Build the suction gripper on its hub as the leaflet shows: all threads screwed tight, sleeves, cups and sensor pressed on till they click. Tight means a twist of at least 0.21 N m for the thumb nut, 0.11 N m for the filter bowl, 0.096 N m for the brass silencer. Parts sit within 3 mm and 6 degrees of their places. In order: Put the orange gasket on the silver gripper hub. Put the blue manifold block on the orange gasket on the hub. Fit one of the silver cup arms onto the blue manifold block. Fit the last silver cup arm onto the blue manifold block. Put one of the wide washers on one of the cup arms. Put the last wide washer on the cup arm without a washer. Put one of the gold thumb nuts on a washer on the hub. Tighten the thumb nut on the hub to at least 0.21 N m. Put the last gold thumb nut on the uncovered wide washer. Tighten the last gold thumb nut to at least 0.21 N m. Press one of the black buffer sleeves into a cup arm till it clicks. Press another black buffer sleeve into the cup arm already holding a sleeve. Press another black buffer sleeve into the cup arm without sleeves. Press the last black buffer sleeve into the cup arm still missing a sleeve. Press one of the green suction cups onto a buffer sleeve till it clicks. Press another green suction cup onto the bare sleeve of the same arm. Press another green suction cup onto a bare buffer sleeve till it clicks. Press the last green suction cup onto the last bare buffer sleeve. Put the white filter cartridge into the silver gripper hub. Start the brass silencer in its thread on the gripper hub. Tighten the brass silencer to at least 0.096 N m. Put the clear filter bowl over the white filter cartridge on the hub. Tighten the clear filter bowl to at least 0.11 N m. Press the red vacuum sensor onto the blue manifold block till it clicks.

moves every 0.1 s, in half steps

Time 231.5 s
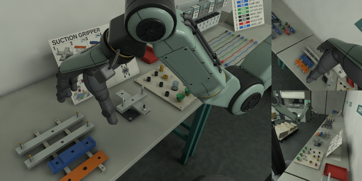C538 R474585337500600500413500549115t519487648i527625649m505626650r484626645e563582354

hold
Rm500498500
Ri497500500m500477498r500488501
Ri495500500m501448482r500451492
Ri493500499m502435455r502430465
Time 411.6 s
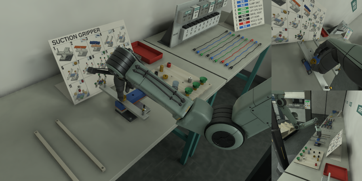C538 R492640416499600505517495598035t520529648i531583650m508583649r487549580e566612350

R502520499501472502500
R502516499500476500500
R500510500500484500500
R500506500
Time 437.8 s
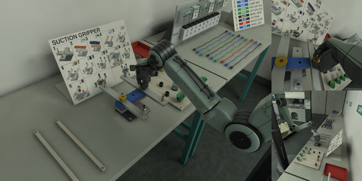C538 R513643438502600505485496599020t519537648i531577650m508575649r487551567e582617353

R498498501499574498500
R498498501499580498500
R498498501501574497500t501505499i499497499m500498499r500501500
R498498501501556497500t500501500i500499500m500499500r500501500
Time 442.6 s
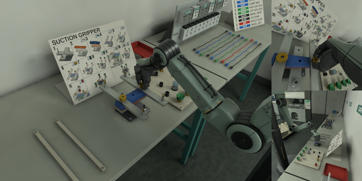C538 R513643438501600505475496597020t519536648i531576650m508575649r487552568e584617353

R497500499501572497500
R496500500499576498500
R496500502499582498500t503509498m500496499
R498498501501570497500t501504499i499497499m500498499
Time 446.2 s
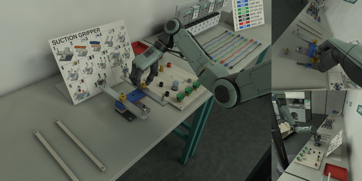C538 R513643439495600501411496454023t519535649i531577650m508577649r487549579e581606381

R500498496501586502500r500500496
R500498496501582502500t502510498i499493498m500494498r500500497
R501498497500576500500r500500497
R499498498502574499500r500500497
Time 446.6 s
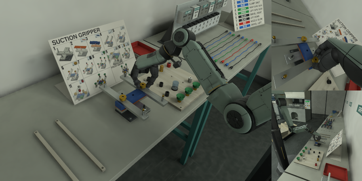C538 R513643438497600503403496522021t518536648i531576650m508576649r487549574e588615365

R498498496502570499500r500501497
R498498496503568501500
R499498498503568501500t503511497r500501497
R499498498502568499500
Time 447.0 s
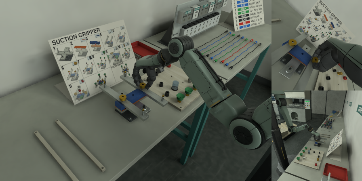C538 R513643438499600505427496568021t518536649i531576650m508576650r487550570e589618355

R497498499502566499500
R497498499502566499500t503511497m499494498r500501498
R497498499500568500500
R497498499500570500500
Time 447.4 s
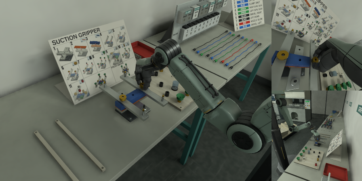C538 R513643438501600505470496595021t519536648i531576650m508576649r487551568e585617353

R497498499502572499500
R496498500501576497500
R496498500499580498500
R496498500499574498500t502507499i499496499m500497499
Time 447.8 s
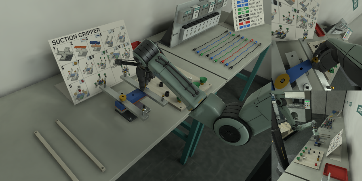C538 R513643437503600503527496596021t519536648i531576650m508575649r487551567e573613356

R496498502501558497500t500501500i500499500m500499500
R498498501501538497500t500499500i500501500m500501500
R497498499499518498500
R499498498t501500500i500502500m500501500
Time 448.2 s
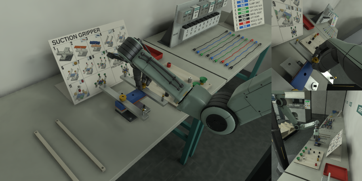C538 R512643438505600502555495584024t518534649i531577650m508577650r487551567e565608361

Rt501499500i500502500m500501500
Rt500496500i500504500m500504500
hold
Ri500503500r500499503
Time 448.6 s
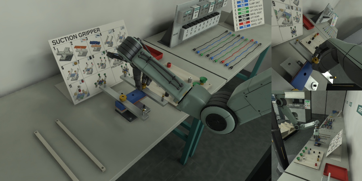C538 R512643437505600502555496584030t519531649i531581650m508580650r487551567e565608361

R500500500500482500500r500499506
R500500500500448500500t501500500r500497508
R504500498500424500500r500498508
R506498499501420502500r500499506
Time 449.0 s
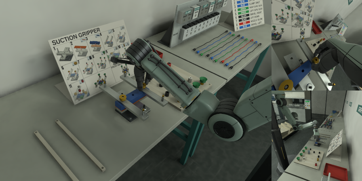C538 R512643437505600503524496597032t519530649i531582650m508581650r487548575e573613357

R504498500501424502500m501501500
R503500501501426502500r500500502
R501502502501430502500r500500501
R503500501501432502500
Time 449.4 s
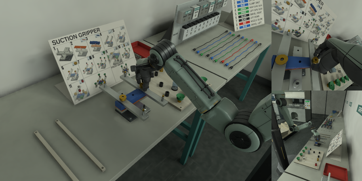C538 R513643438502600505468496595033t519531649i531582650m508582650r487548579e584617353

R503498501501432502500
R503500501498434501500
R501500502498434501500
R501500502499432503500
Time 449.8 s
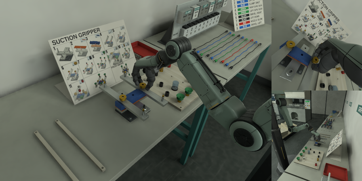C538 R513643438500600505430496572033t519531649i531582650m509582650r487548579e589618355

R502498504499432503500
R502498504498432501500
R501500502498428501500
R501500502498424501500
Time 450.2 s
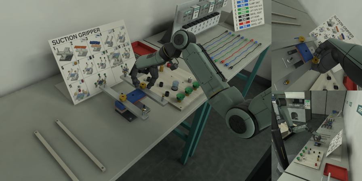C538 R513643438496600505402496520033t519531649i531582650m509582650r487548579e588615364

R502498504498422501500t500501500i500498500m500498500
R500498504498420501500t500505500i500494500m500495500
R499498503499416498500m500495500
R501498502499426498500t500504500i500494500m500495500
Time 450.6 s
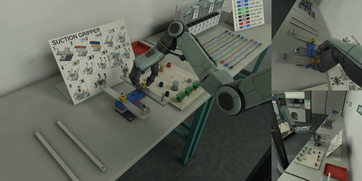C538 R513643438495600502409496460025t520534649i531578650m509578650r487548579e581606380

R500498500498446501500t500501500i500497500m500494500
R500498500497492499500i499497499m500499499
R502498499499548498500t500506499i499495499m499499499r500500499
R504498498500578500500t501511497i499494498m499498498r500500496
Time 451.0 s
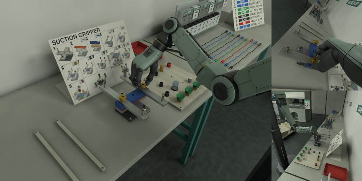C538 R513643439495600501411496455023t519534649i531577650m508576650r487548579e580604382

R503498496500586500500t502511497m500496498
R501500497500586500500t503511497i499492498m500494498r500500496
R500500496501580502500r500500497
R500498496503574501500r500500497
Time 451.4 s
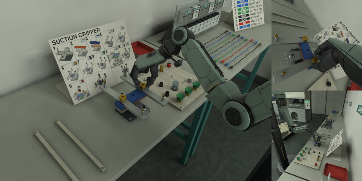C538 R513643438496600503401496516021t518536648i531576650m508575649r487548574e587614366

R500498496502572499500r500501497
R500498496500570500500r500501497
R498500496501568502500
R498500496502568499500r500501497
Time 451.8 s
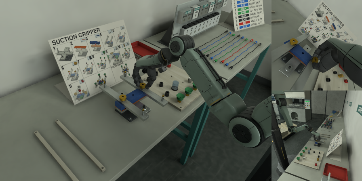C538 R513643438498600505423496564021t518536648i531576650m508575649r487549571e589618356

R498498496502568499500
R496498497502568499500
R496498497502568499500t504512498m500496499r500502499
R496498497500570500500
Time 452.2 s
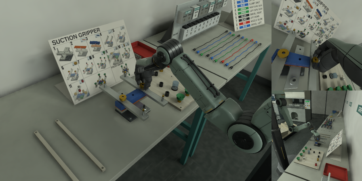C538 R513643438501600505465496593021t518536648i531576650m508575649r487550568e585618352

R496498497500572500500
R495500498501574497500
R494500501501578497500
R494500501499580498500t503509498i498493498m500497499
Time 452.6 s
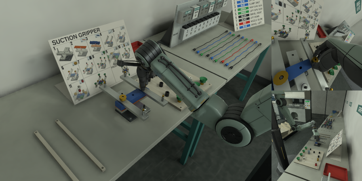C538 R513643438504600504520496598021t519536649i531576651m508575650r487552568e575614356

R496498500500566500500t501504499i499498499m500499499
R496498500502546499500t500500499i500501500m500501500
R496498502501524497500t500499500
R498498501499508498500i500501500m500501500
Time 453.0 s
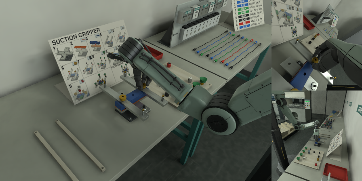C538 R513643438505600503554495584024t518534649i531577651m508576650r487552568e565609360

Rt501500500i500501500m500501500
Rt501498500i500503500m500502500
Rt501495500i500506500m500506500r500499503
Rt501495500i500504500m500505500r500497507
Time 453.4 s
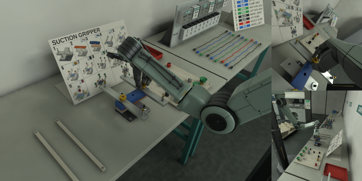C538 R512643438505600502554495584029t519532649i531580651m508579650r487552568e565608361

R499500498500496500500t501498500m500503500r500497508
R500502500500468500500r500498507
R502502499500434500500r500500505
R504498498500420500500t500501500r500500503
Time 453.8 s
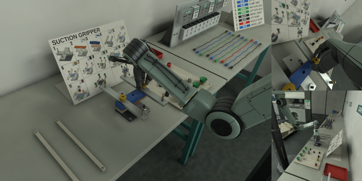C538 R512644438505600503531496595034t519529649i531582651m508582650r487548578e571612357

R506498499501420502500
R504500500501422502500r500500501
R503500501501428502500
R501498502501432502500
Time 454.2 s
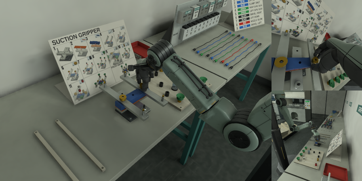C538 R513643438503600505474496596033t519530649i531582651m508582650r487549579e584617353

R501498502501432502500
R503500501499434503500
R503500501499434503500
R503500501499434503500
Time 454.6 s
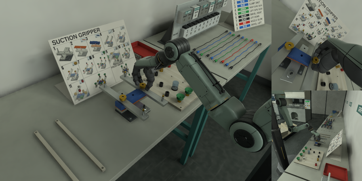C538 R513643438500600506435496576033t519530649i531582651m508582650r487549580e589618354

R502498504500432500500
R502498504500432500500
R502500504498430501500
R501500502498426501500
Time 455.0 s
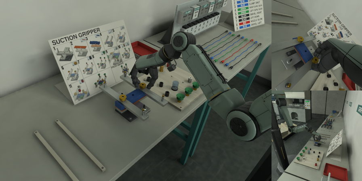C538 R513644438497600505404496527033t519530649i531582651m508582650r487549580e588615363

R499498503498422501500t500501500i500497500m500499500
R500498504498418501500t500505500i500494500m500496500
R500498504498416501500t500506500i500493500m500495500
R501498502498422501500t500505500i500493500m500495500
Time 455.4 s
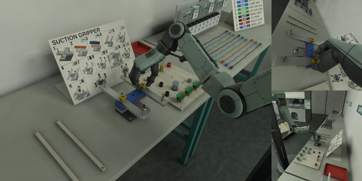C538 R513644438495600502406496466026t519534649i531577651m508579650r487549580e582607378

R501498502497440499500t500500499i500497500m500495500
R501498502499476498500t500499500i499497499m500495500
R502498499500530500500t500505499i499494498m500499499
R504498498500572500500t501510498i498492497m500498498r500500497
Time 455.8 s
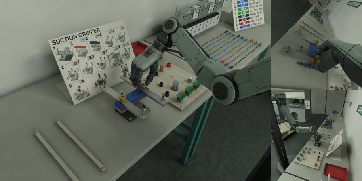C538 R512644438495600501415496447023t519534649i531577651m508575650r487549580e580604383

R504498498500584500500t501513497i499491498m500497498r500500496
R501498497500584500500m500495498
R501498497500582500500t503510497r500500497
R501498497501576502500i498491497r500500497
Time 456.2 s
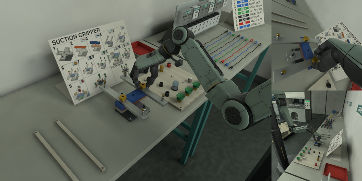C538 R513644438497600503401496513020t517536648i532576651m508575649r487549575e587614367

R501498497503572501500t504510497r500500497
R501498497502570499500r500500497
R501498497502568499500t504511498r500501497
R499498498502568499500
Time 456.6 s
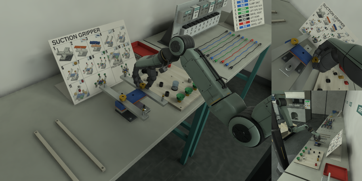C538 R513644438499600505421496562020t518536648i531576651m508575649r487549572e589618356

R498498496502568499500t504511498r500501497
R498498496502568499500
R499498498500566500500
R497498499500568500500r499501498
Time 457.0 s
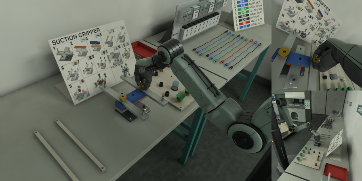C538 R513644438501600505462496592020t519536649i531576651m508575649r487550569e586618353

R497498499502570499500
R497498499502572499500
R497498499502578499500
R496498500501582497500t504511497m499497499r500501500
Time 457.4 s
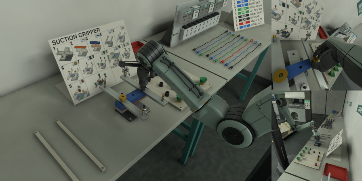C538 R513644438503600504516496599020t519536649i531576650m508574649r486551567e576614355

R496498500499570498500t502505499i499496499m500499500
R496496500500552500500t500500501i500501500m501500500r500499500
R497496499502532499500t500499500m501501500r500499500
Ri500501500
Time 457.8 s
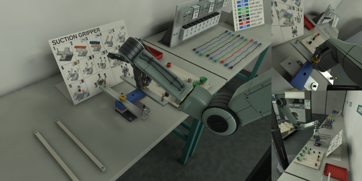C538 R513644438505600503554495584023t518534649i531577651m509576650r486551567e566609360

Rt501499499i500501500m499501499
Rt501499500i500502500
Rt501495500i500505500m500505500r500500501
R500500500m500506500r500499506
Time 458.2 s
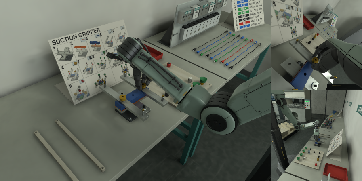C538 R512643438505600503554495584030t519531649i531581651m508580649r486551568e565608360

Rt501497500r501497508
R502500499498474501500t501500500i499501499m500501500r501497508
R502502499498438501500i499500499r500499506
R504500500500420500500r500501504
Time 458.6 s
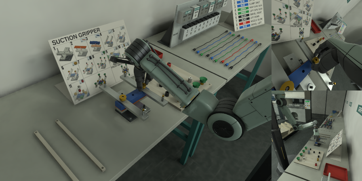C538 R512644438505600502534496594033t519530649i531582650m508582649r487548577e570612358

R504498500500420500500r500501503
R504498498501424502500
R503500501501428502500
R501500502501430502500
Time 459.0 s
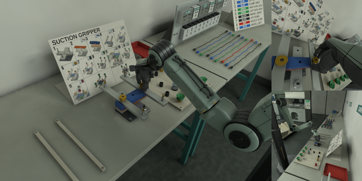C538 R513643437503600505477496597033t519530649i531582650m508582649r487549579e583617353

R501500502501432502500
R504500500501434502500
R503500501499434503500
R501500502499434503500
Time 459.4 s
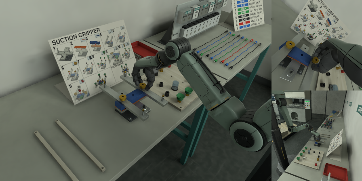C538 R513644438500600506427496569033t519530649i531582650m508582649r487549579e589618354

R502498504499434503500
R502498504498432501500
R501500502498430501500
R501500502498428501500
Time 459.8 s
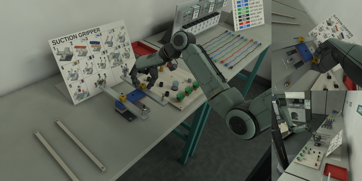C538 R513644438497600505403496523033t519530649i531582650m508582649r487549579e588616362

R502500504498424501500
R502498504498420501500t500503500i500498500m500498500
R500498504498416501500t500505500i500494500m500494500
R499498503499418498500t500505500i500491500m500491500
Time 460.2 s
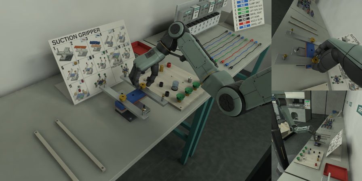C538 R513644438494600502405495470028t520533649i531580650m508580649r487549579e583608377

R498498501499436498500t500505500i500496500m500496500
R500498500497466499500t500504500i500501500m500496500
R504498498498520501500t500503499i500498499m499500500
R504498498500566500500t500507498i499494499m500498499r500500498
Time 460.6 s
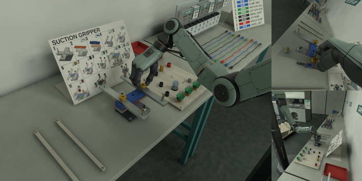C538 R513644439495600501410496457022t519536649i531579650m508575650r487549579e580604383

R503500496500582500500t501510497i499492498m500497498r500500496
R500500496500584500500m500495498
R500500496500582500500r500500496
R501498497501576502500r500500497
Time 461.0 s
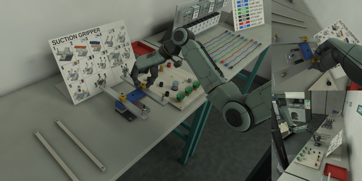C538 R513644438497600503402496518020t518537648i531577650m508575649r487549575e587613367

R501498497503572501500t503509497r500500497
R498498496502572499500r500501497
R498498496500570500500
R499498498501566502500t504509498r500501497
